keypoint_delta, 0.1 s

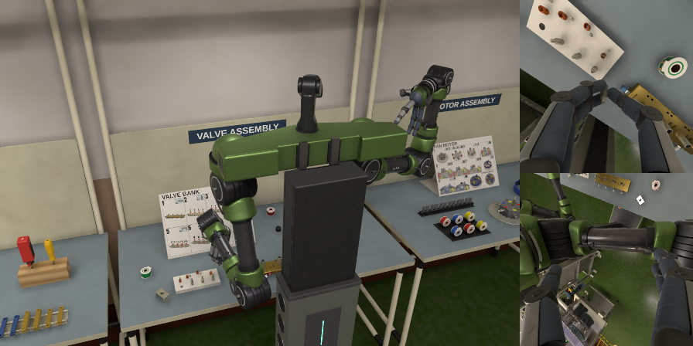R 526 596 1445, -42 85 -32, 63 53 57, 126, tips 0 -75 146, 12 74 147, -12 74 147. L -173 1177 1402, -8 100 -4, 64 8 77, 1, tips 0 10 146, 12 -8 147, -12 -9 147. Base. Camera 2111, 0 48 88, 100 0 0

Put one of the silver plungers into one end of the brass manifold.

R501500500499500499499500499 L546502487499497522497500537t500498499i500501499m500503499 B500500500
